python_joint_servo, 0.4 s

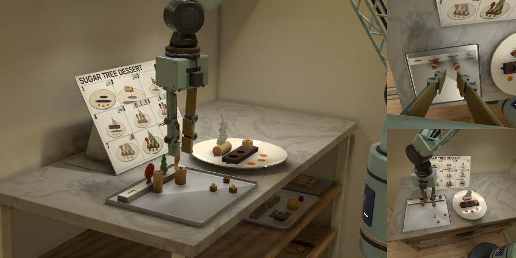R joints -24 32 103 0 46 65, 709 300 121, -1 -1 -100, -65 -76 1, 37. Torso joints 19. Base. Camera 583 1933 608, 6 -96 -26, -100 -7 4
arm.servo_j([-0.419, 0.553, 1.794, -0.008, 0.807, 1.129])
arm.gripper.move(0.037)
torso.move(0.019)
base.move(0.000, 0.000, 0.000)

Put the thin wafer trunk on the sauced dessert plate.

arm.servo_j([-0.444, 0.633, 1.656, -0.003, 0.847, 1.063])
